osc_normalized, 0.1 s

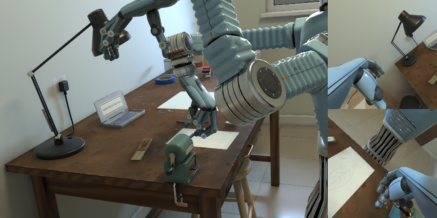R 459 110 89, 57 6 -82, -82 2 -57, 23, tips 16 70 128, 26 109 127, 7 109 127, -9 63 72, -20 60 63. L 485 352 357, 0 0 -100, -100 0 0, 108, tips 16 -23 126, 25 -155 127, 7 -155 127, -11 -156 122, -28 -156 103. Camera 84 1124 483, 40 -87 -29, -92 -39 -10

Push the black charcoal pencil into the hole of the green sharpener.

[0.012, 0.005, 0.009, 0.000, 0.000, 0.000, 0.57, 0.000, 0.000, 0.000, 0.000, 0.000, 0.000, 0.000, 0.000, 0.000, 0.000, 0.000, 0.000, 0.000, 0.000, 0.000, 0.000, 0.000, 0.000, 0.000, 0.000, 0.000, -1.00, 0.000, 0.000, 0.000, 0.000, 0.000, 0.000, 0.000, 0.000, 0.000, 0.000, 0.000, 0.000, 0.000, 0.000, 0.000]
